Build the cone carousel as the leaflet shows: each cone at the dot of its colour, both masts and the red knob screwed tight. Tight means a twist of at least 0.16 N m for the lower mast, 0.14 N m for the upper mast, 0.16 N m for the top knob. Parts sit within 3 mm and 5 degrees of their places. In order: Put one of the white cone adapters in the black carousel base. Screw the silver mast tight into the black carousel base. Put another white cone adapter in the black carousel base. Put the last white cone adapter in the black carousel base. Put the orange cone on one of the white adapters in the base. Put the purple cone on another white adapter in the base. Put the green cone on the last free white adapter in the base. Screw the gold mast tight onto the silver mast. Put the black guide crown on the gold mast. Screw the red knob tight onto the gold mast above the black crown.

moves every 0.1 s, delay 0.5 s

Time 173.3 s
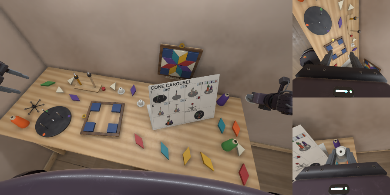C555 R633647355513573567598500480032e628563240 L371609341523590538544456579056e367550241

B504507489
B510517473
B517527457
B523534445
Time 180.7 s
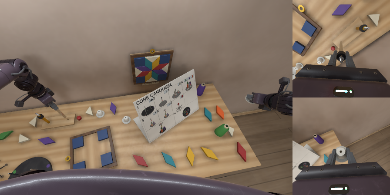C555 R633647354513573567598500480032e628562239 L367668348500600500418500557025e381570281

L494497475501486499500
L489495461501478500500
L487495451500472500500
L486495447500469499500
L486495447500469499500
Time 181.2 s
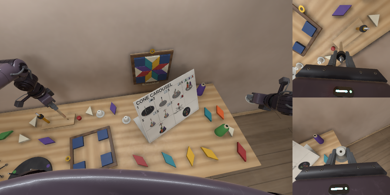C555 R633647355513573567598500480032e628562239 L367668348500600500418500557025e380570281

L486494448500469499500
L487495448499469500500
L487495447499469500500
L487496447500469499500
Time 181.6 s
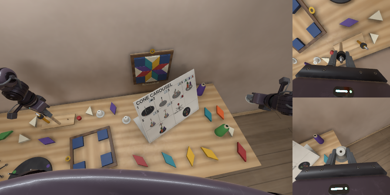C555 R633647354513573567598500480032e629562239 L363667333500600501404500528025e372565266

L486497447500469499500e502475472
L486499447500469500500e503480473
L487502448500469500500
L487504449500469500500
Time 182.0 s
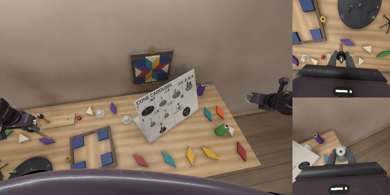C555 R633647355513573567598500480032e629562240 L357665310500600500402500481025e367553250

L489509453500471500500
L490511461500475500500
L493513472500481500500
L495512483500486500500
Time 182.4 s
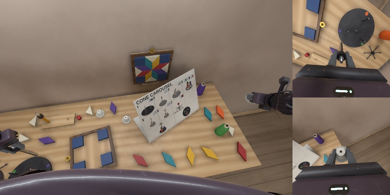C555 R633647355513573567598500480032e629562240 L352664287500600500421501438025e368541237

L498507492500493500500
L500502497500498500500
hold
hold
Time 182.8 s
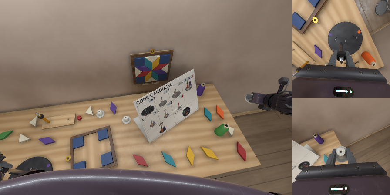C555 R633647355513573567598500480032e628563241 L347668268500600501455501411025e370536231

hold
hold
hold
L500500500
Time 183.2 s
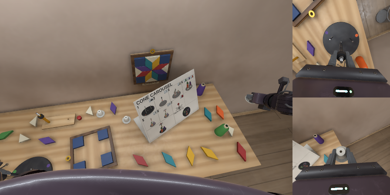C555 R634647355513573567598500480032e629563240 L346672263500600501467501406025e369538231

hold
hold
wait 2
L501501500
L501505500499500501500
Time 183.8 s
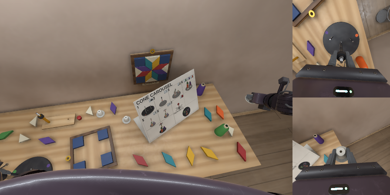C555 R633647355513573567598500480032e628563240 L346672263500600501467501406025e369538231

L501508500
L501509500
L501508499
L502505499
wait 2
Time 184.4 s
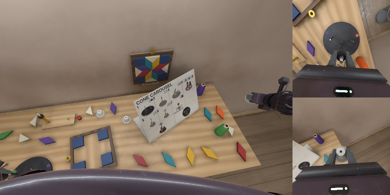C555 R633647355513573567598500480032e628563241 L346673264500600500467500406025e369539232

L501499500501500499500
hold
L501500500
L501502501
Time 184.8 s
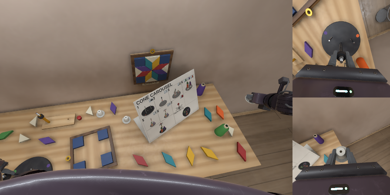C555 R633647355513573567598500480032e629563240 L346676264499600499467499406025e368541234

L501503501501511499500
L502502500501532500500
L502502500501547499500
L502503500500552499500
L502503500500553499500
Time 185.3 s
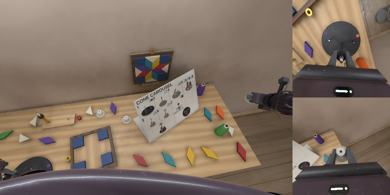C555 R634647355513573567598500480032e629563240 L346677264499600499467499406025e368541234

L502503500500553499500
L502503500500552499500
L502503500500552499500e500501503
L502503500500552499500
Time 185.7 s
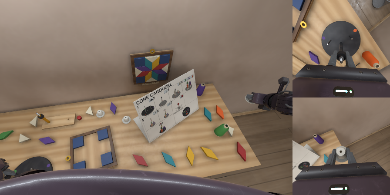C555 R633647355513573567598500480032e628563241 L345677264499600500432499426025e368540236

L502503500499553500500
L502503500499553500500
L502503500499552500500
L502503500499552500500
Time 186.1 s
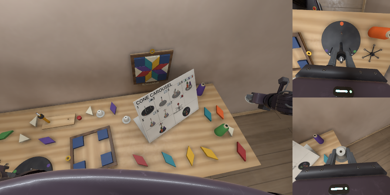C555 R633647355513573567598500480032e628563241 L345677264499600500400499496025e368539239

L502503500499552500500
L502503500499552500500
L502503500499553500500
L502503500499553501500
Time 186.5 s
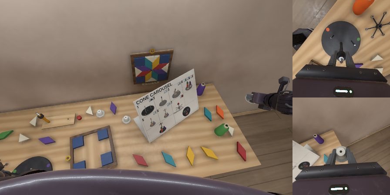C555 R633647355513573567598500480032e628563241 L345676265499600501427499568025e368538240

L502503500499552501500e499504503
L502503500499552501500
L502503500500553500500
L502503500500553500500
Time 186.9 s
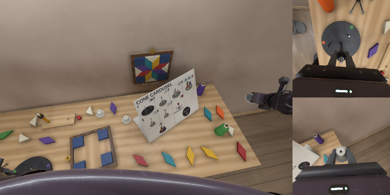C555 R633647355513573567598500480032e628563241 L345676265500600501496499600025e368537243

L502503500500552500500
L502503500500552500500
L502503501500552500500
L502503501500552500500
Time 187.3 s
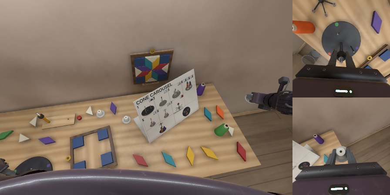C555 R633647355513573567598500480032e628563241 L346677265500600500568500574025e368537244

L501503501500553500500
L501503501500553500500
L502503500500552500500
L502503500500540500500
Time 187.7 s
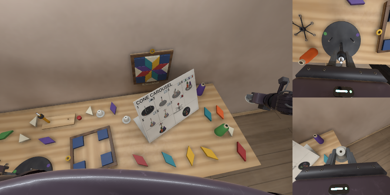C555 R633647355513573567598500480032e628563241 L346677264500600500600500504025e368537247

L502503500500520500500
hold
hold
L502503501500501500519
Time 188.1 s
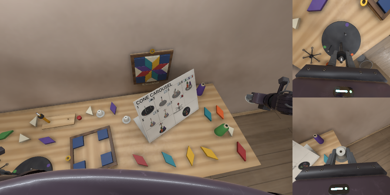C555 R633647355513573567598500480032e628563241 L345677264500600500580500439025e369536249

hold
hold
hold
L499501498
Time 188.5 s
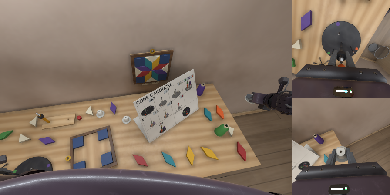C555 R633647355513573567598500480032e628563241 L345677264500600500544500410025e369536251

hold
L500499497500496500500
L500499498501478500500
L500499499501459500500
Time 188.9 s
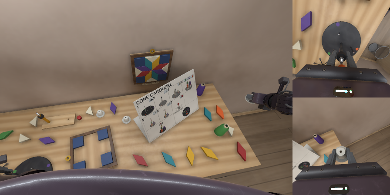C555 R633647355513573567598500480032e628563241 L346677265500600500543500410031e369537251

L500500500500450500500e499502492
L500500500500448500500
L500500499500448500500
L500499498500449500500
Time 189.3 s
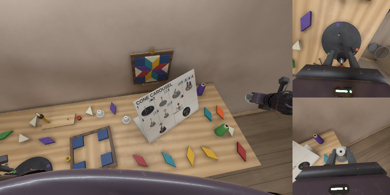C555 R633647355513573567598500480032e629562240 L346678264500600500544500410044e369537250

L500499498500449500500
L500499499500449500500
L500500499500448500500
L500500499500448500500
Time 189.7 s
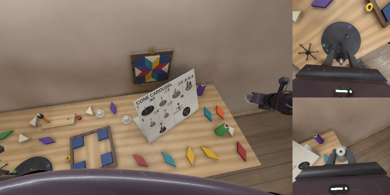C555 R633647355513573567598500480032e628562240 L346678265500600500592500461044e369537247

L500499499500449500500
L500499499500449500500
L500500498500448500500
L500500499500448500500
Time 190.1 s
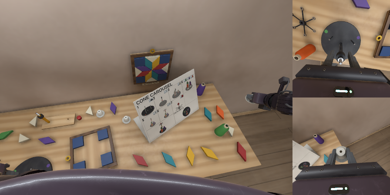C555 R633647355513573567598500480032e628562240 L346677264500600500593500537044e368537246

L501499499500449500500e499504492
L501499499500449500500
L500499500500448500500
L500500499500448500500
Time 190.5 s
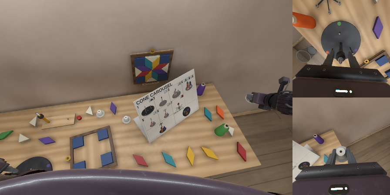C555 R633647355513573567598500480032e628562240 L346677264500600500539500592044e368538244

L500500499500449500500
L500500499500449500500
L500499498500449500500
L500499499500448500500
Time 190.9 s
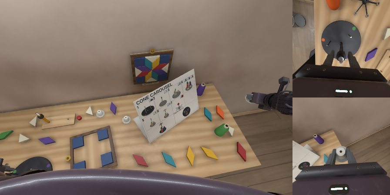C555 R633647355513573567598500480032e628563240 L346678264500600500463500593044e368539241

L501500499500448500500
L501500499500452500500
L500500498500471500500
L500499499500490500500
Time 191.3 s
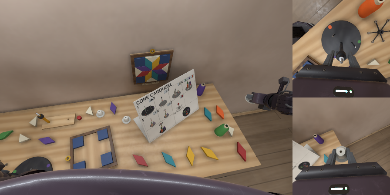C555 R633647355513573567598500480032e628563240 L346678264500600500408500539044e368540239

hold
L500500499501500500460
L500500499501500500460
L500499499500500500460
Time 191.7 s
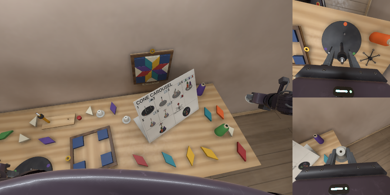C555 R633647355513573567598500480032e628563240 L346678264500600500407500464044e368540238

hold
L500500499500500500467
hold
L502500499500504500500
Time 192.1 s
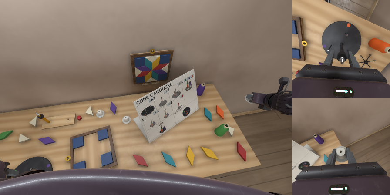C555 R633647355513573567598500480032e628563240 L346678264500600500410500456044e368540237

L502500499500522500500
L501500499500542500500
L501500500500550500500
L501500500500551500500e500500503
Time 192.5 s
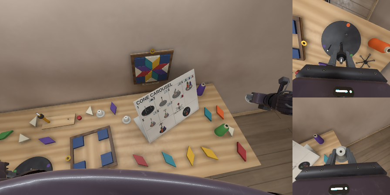C555 R634647355513573567598500480032e629563240 L346678264500600500410500456026e368540237

L501500500500552500500
L501500500500552500500
L501500500500552500500
L501500500500551500500
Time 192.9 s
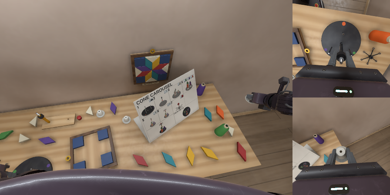C555 R634647355513573567598500480032e629563240 L346678264500600500401500487025e368540238

L501500500500551500500
L501500500500552500500
L501500500500552501500
L501500500500551501500
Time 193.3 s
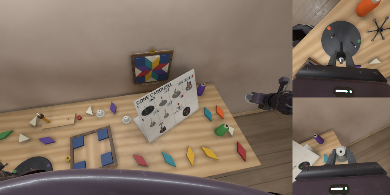C555 R633647355513573567598500480032e629563241 L345677264500600500421500561025e368539240

L501499500500551500500
L501499500500552500500e500500501
L501499500500552501500
L501499500500551501500
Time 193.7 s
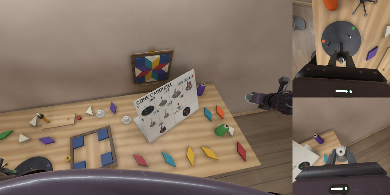C555 R634647355513573567598500480032e629563240 L346677264500600500487500599025e368538243

L501499500500552500500
L501499500500552500500
L501499500500551500500
L501500500500551500500
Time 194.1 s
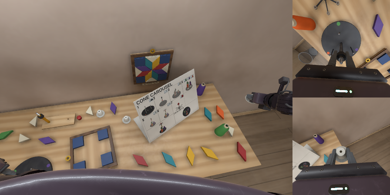C555 R634647355513573567598500480032e629563240 L346678264500600500561500579025e369538244

L501499500500552500500
L501499500500552500500
L501499500500552500500
L501499500500548500500
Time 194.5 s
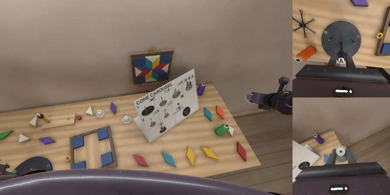C555 R634647355513573567598500480032e629563240 L346678264500600500599500513025e369537246

L502499500501529500500
L502499500501510500500
hold
hold
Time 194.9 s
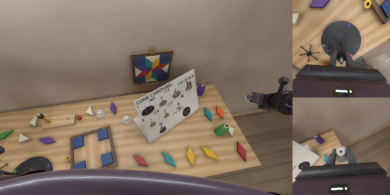C555 R634647355513573567598500480032e629563240 L346678264500600500579500439025e369537249

L502499500500499500519
hold
hold
hold
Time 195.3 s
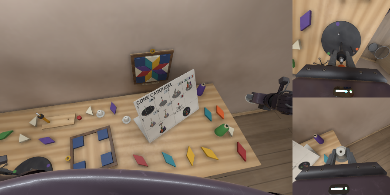C555 R634647355513573567598500480032e629562240 L346678264500600500544500410025e369536250

hold
L499499499
L499500499501496500500
L499500499501478500500
L500500498500459500500
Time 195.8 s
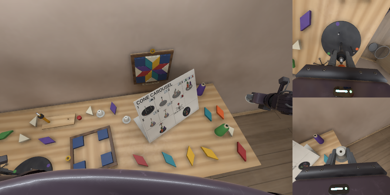C555 R634647355513573567598500480032e629563240 L346678264500600500544500410025e369537251

L500499499500450500500e499501493
L500499499500449500500
L500499499500449500500
L500500498500448500500
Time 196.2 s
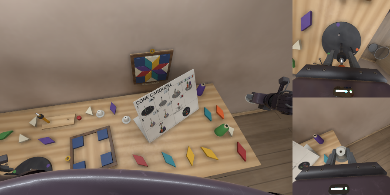C555 R633647355513573567598500480032e628562240 L346678264500600500546500411044e369537250

L500500499500448500500
L500500499500449500500
L500499500500449500500
L501499499500448500500
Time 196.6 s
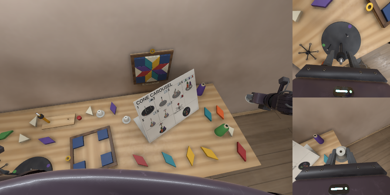C555 R633647355513573567598500480032e628562240 L346678264500600500592500461044e369537248

L501499499500449500500
L500499499500449501500e499503492
L499499499500448501500
L500500499501448500500
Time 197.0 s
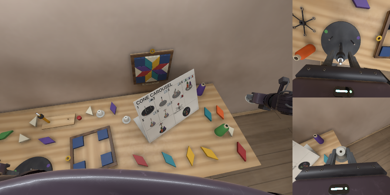C555 R633647355513573567598500480032e628563240 L346678264500600500593500537044e368538246

L500500498500449500500
L501500499500449500500
L501500499500449500500
L501500498500448500500
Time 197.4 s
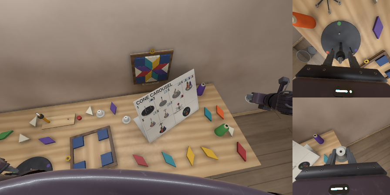C555 R633647355513573567598500480032e628563240 L346678264500600500539500592044e368538243

L500499499501448500500
L500499499501449500500
L500500499500449500500
L500500499500448500500
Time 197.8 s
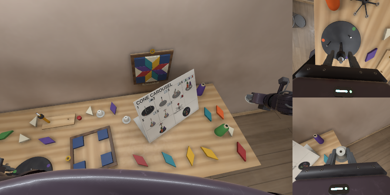C555 R633647355513573567598500480032e628563240 L346678264499600500472500596044e368539242

L500500499500449500500e500503493
L500499499500453500500
L500499499500470500500
hold
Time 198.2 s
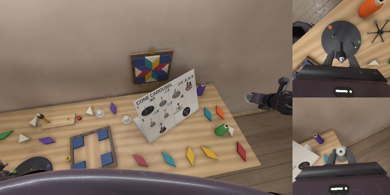C555 R633647355513573567598500480032e628563240 L346678264499600500408499539044e368540240

hold
L500500500501500500460
L500500500501500500460
L500499499500500500460
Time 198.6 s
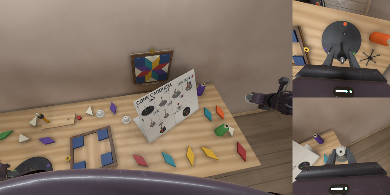C555 R633647355513573567598500480032e628563240 L346678264499600500406499465044e368541237

hold
L500499499500500500465
hold
L502500500500504500500
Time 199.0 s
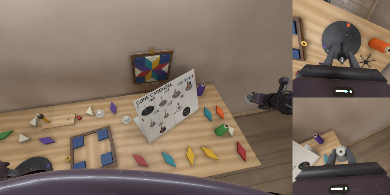C555 R633647355513573567598500480032e628563240 L346678264499600500410500456044e368541237

L501500500500522500500
L501500500500541499500
L501500500500550500500
L501500500500552500500
